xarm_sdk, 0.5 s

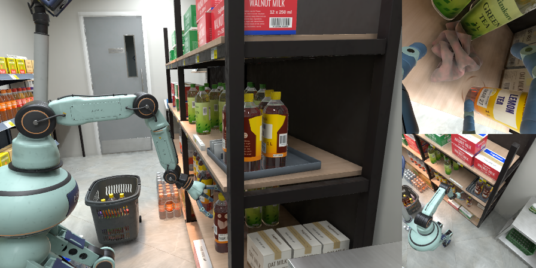R 626 74 590, 76 -18 -63, 1 -96 28, 126, tips 0 -71 146, 61 35 147, -61 35 146. Base. Camera 292 -1009 1204, 24 94 -24, 97 -26 -4
arm.set_servo_cartesian([625.9, 73.8, 590.5, 156.2, -46.6, 18.2])
arm.set_gripper_position(751)
arm.move_thumb(0.0, -71.0, 146.4)
arm.move_index(61.2, 35.2, 146.6)
arm.move_middle(-61.5, 35.3, 146.2)
base.move(0.0, 0.0, 0.0)

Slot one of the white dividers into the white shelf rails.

arm.set_servo_cartesian([621.2, 75.3, 593.9, 156.2, -47.5, 17.5])
arm.set_gripper_position(755)
arm.move_thumb(0.0, -70.9, 146.4)
arm.move_index(61.3, 35.1, 146.5)
arm.move_middle(-62.2, 35.5, 146.0)
base.move(0.1, -0.1, 0.0)
